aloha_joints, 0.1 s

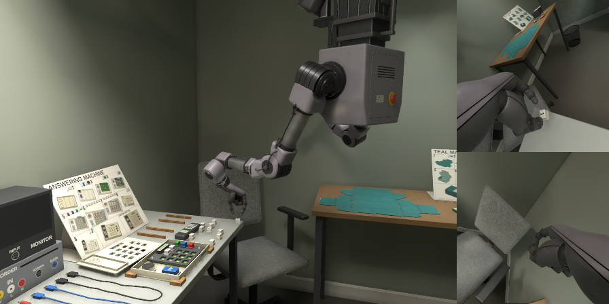R joints 34 28 99 28 -94 4, 592 -425 369, 0 0 -100, 100 0 0, 0, tips 33 78 94, 26 110 121, 5 40 64, -11 37 59, -27 36 54. L joints 24 -1 68 36 -100 -100, 478 161 59, 0 -1 -100, 24 97 -1, 15, tips 15 -25 124, 22 -67 125, 5 -43 74, -11 -40 66, -27 -37 59. Torso joints 730. Base. Camera -632 1177 543, 75 -65 -14, -66 -75 -1
[0.418, -0.026, 1.188, 0.621, -1.744, -1.738, 0.16, 0.015, -0.025, 0.124, 0.022, -0.067, 0.125, 0.005, -0.043, 0.074, -0.011, -0.040, 0.066, -0.027, -0.037, 0.059, 0.591, 0.490, 1.719, 0.490, -1.646, 0.071, 0.00, 0.033, 0.078, 0.094, 0.026, 0.110, 0.121, 0.005, 0.040, 0.064, -0.011, 0.037, 0.059, -0.027, 0.036, 0.054, 0.730, 0.000, 0.000, 0.000]

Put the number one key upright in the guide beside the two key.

[0.434, -0.039, 1.139, 0.597, -1.728, -1.778, 0.15, 0.015, -0.025, 0.124, 0.022, -0.067, 0.125, 0.005, -0.043, 0.073, -0.011, -0.040, 0.066, -0.027, -0.037, 0.059, 0.591, 0.491, 1.719, 0.492, -1.646, 0.072, 0.00, 0.033, 0.078, 0.094, 0.027, 0.110, 0.121, 0.005, 0.040, 0.064, -0.011, 0.037, 0.059, -0.027, 0.036, 0.054, 0.730, 0.000, 0.000, 0.000]
